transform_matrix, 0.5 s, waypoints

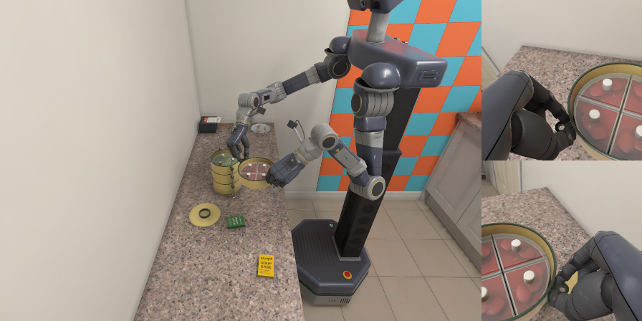R 508 196 285, -27 32 -91, 77 64 0, 0, tips 16 36 124, 16 55 126, 6 45 63, -10 43 56, -22 42 51. L 404 318 286, 28 -33 -90, -77 -64 0, 0, tips 17 -37 124, 17 -56 125, 6 -45 62, -10 -43 56, -22 -42 51. Base. Camera 474 1012 872, 4 -81 -58, -100 -3 -3
right matrix: -0.583 0.766 -0.271 0.508 0.694 0.643 0.323 0.196 0.421 0.000 -0.907 0.285; gripper: 0.000; thumb: 0.016 0.036 0.124; index: 0.016 0.055 0.126; middle: 0.006 0.045 0.063; ring: -0.010 0.043 0.056; little: -0.022 0.042 0.051
left matrix: 0.576 -0.768 0.279 0.404 -0.694 -0.640 -0.330 0.318 0.432 -0.004 -0.902 0.286; gripper: 0.000; thumb: 0.017 -0.037 0.124; index: 0.017 -0.056 0.125; middle: 0.006 -0.045 0.062; ring: -0.010 -0.043 0.056; little: -0.022 -0.042 0.051
base: 0.000 0.000 0.000

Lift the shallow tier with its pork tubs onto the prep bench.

right matrix: -0.635 0.715 -0.292 0.465 0.647 0.699 0.306 0.276 0.423 0.005 -0.906 0.107; thumb: 0.015 0.051 0.118; index: 0.019 0.039 0.119; middle: 0.006 0.045 0.062; ring: -0.011 0.043 0.056; little: -0.021 0.041 0.051
left matrix: 0.637 -0.711 0.297 0.348 -0.644 -0.703 -0.301 0.391 0.423 0.000 -0.906 0.110; thumb: 0.017 -0.052 0.118; index: 0.019 -0.041 0.119; middle: 0.006 -0.045 0.063; ring: -0.011 -0.043 0.055
